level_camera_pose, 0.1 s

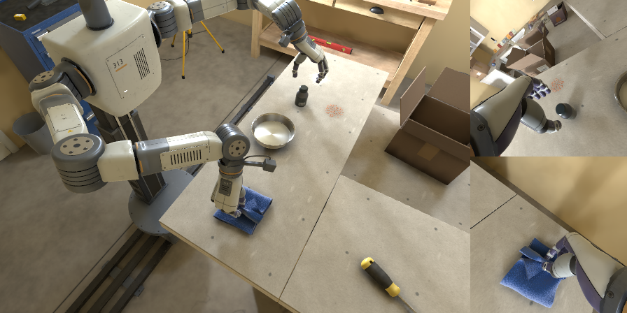R 10 740 364, 27 95 15, -42 26 -87, 0, tips 16 40 125, 16 57 125, 7 45 64, -10 43 56, -22 41 52. L 248 656 829, -1 100 0, -95 -1 32, 66, tips 15 -6 125, 21 -88 125, 4 -87 125, -12 -88 122, -28 -90 109. Base. Camera 1853, -1 81 59, 100 1 0
R502685341527595515458526413000t500500500i500500500m500500500r500500500l500500500 L562664457499600500405499532066t500500500i500500500m500500500r500500500l500500500 B500500500

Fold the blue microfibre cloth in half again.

R502685341527595515458526413010t499487500i498509500m500499505r500497508l501498505 Li500501500l500501500
